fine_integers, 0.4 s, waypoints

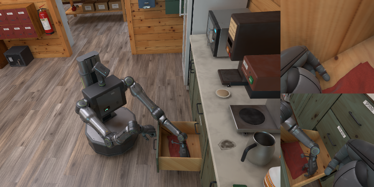R 720 -4 663, 10 7 -99, 8 99 8, 17, tips 18 31 148, 18 80 149, 8 52 89, -12 48 78, -25 47 71. L 812 277 159, -7 5 -100, -80 60 8, 20, tips 18 -29 148, 18 -81 149, 8 -52 88, -12 -47 78, -26 -46 71. Camera 1554 -623 1947, -64 44 -63, 63 77 -10
71984,-363,66308,1299,30375,1164,1695,1806,3120,14775,1824,8000,14900,769,5191,8889,-1156,4753,7840,-2502,4675,7119,81244,27692,15885,13861,-27766,-1146,2020,1791,-2855,14779,1825,-8109,14908,781,-5202,8814,-1220,-4735,7842,-2560,-4641,7113

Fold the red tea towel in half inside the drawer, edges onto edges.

72076,-379,66267,1161,30470,1099,1738,1822,3128,14776,1801,8071,14874,763,5186,8893,-1162,4722,7756,-2470,4677,7137,80066,28274,17238,13929,-27915,-574,1322,1792,-3254,14779,1828,-7707,14906,775,-5225,8831,-1182,-4746,7830,-2519,-4644,7083
